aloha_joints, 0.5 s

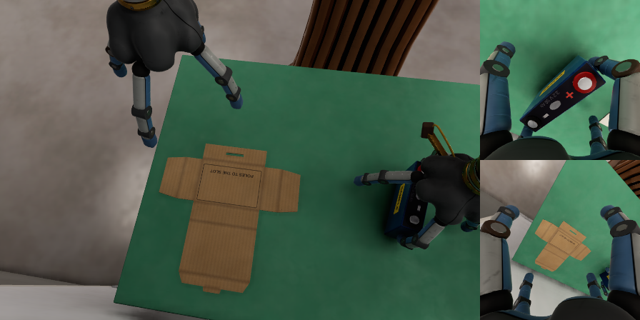R joints 61 79 -117 107 71 -68 -38, 594 -329 264, 0 0 -100, 0 100 0, 195, tips 0 -110 179, 109 0 179, 0 109 179, -109 0 179. L joints -8 8 4 82 5 -90 -1, 596 166 55, -1 -10 -99, -100 9 0, 142, tips 0 83 179, 116 0 177, -1 -79 179, -118 0 176. Torso joints 659. Base. Camera 861 -106 708, -35 -15 -93, -32 95 -3
[-0.145, 0.137, 0.065, 1.436, 0.093, -1.567, -0.010, 0.73, 0.000, 0.083, 0.179, 0.116, 0.000, 0.177, -0.001, -0.079, 0.179, -0.118, 0.000, 0.176, 1.059, 1.385, -2.037, 1.861, 1.237, -1.190, -0.659, 1.00, 0.000, -0.110, 0.179, 0.109, 0.000, 0.179, 0.000, 0.109, 0.179, -0.109, 0.000, 0.179, 0.659, 0.000, 0.000, 0.000]

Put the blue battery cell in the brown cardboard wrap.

[-0.245, 0.163, -0.034, 1.403, -0.172, -1.596, 0.189, 0.65, 0.000, 0.069, 0.179, 0.115, 0.000, 0.177, 0.000, -0.056, 0.178, -0.116, 0.000, 0.177, 1.058, 1.384, -2.037, 1.859, 1.237, -1.190, -0.659, 1.00, 0.000, -0.110, 0.179, 0.109, 0.000, 0.179, 0.000, 0.109, 0.179, -0.109, 0.000, 0.179, 0.659, 0.000, 0.000, 0.000]
